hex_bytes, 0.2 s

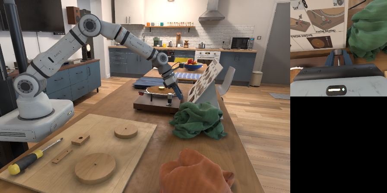R 197 308 898, 53 84 -15, -26 0 -97, 27. Base. Camera 401, 1 33 94, 100 -2 0

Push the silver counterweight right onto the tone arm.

7DB8077F4800800800FF5800800800
